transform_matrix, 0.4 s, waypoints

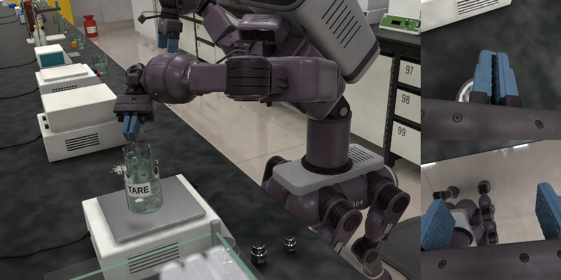R 522 -330 225, 19 0 -98, 0 -100 0, 94. L 821 210 149, 45 71 -55, 85 -53 1, 5. Camera 1030 1216 574, -35 -84 -42, -91 42 -7
right matrix: 0.982 -0.002 0.189 0.522 -0.002 -1.000 -0.005 -0.330 0.189 0.004 -0.982 0.225; gripper: 0.094
left matrix: 0.282 0.850 0.446 0.821 0.468 -0.527 0.709 0.210 0.837 0.009 -0.546 0.149; gripper: 0.005

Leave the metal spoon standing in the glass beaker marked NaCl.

left matrix: 0.282 0.850 0.446 0.821 0.469 -0.527 0.709 0.210 0.837 0.009 -0.547 0.139; gripper: 0.000
